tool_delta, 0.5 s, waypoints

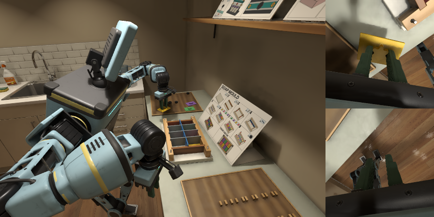R -50 474 328, 0 100 0, -38 0 -92, 22. L -17 549 991, 0 100 1, -73 1 -68, 26. Base. Camera 674, -2 49 87, 100 4 0

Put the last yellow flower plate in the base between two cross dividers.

R500500500500500500500 L668575500500501568474 B500500500
